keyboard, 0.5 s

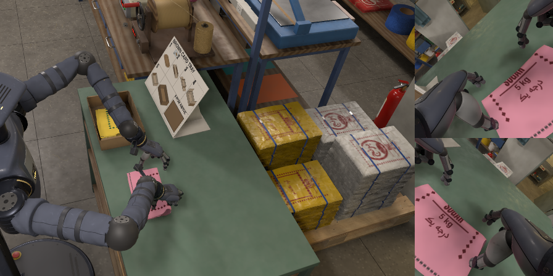R -14 1381 974, -7 100 4, 84 4 54, 85, tips 15 -4 124, 24 97 125, 6 97 125, -10 40 66, -21 39 60. L -77 1380 1150, -4 100 -8, -99 -5 -14, 85, tips 15 3 124, 24 -97 125, 6 -97 125, -10 -40 66, -21 -39 60. Base. Camera 2270, 8 72 69, 99 -11 0

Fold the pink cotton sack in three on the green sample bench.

R> d30 r19 s24 i6 q20 l7 x1 L> a6 r20 w26 i1 e17 l9
